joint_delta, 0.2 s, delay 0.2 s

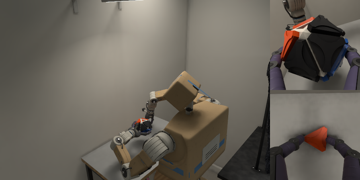R joints 99 14 -126 55 -54 15 -129, 578 -263 20, 24 0 -97, -6 -100 -2, 44, tips 0 -30 146, 0 30 146. L joints 34 3 -17 88 -68 -12 101, 445 -64 150, 21 -96 -19, -93 -13 -34, 115, tips 0 65 148, 0 -67 148. Torso joints 467. Base. Camera -529 935 1020, 67 -64 -38, -71 -70 -5

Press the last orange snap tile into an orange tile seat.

R535507509528475509503484t500509498i500487497 L500500500502500500501485t500467503i500543503 B500500500
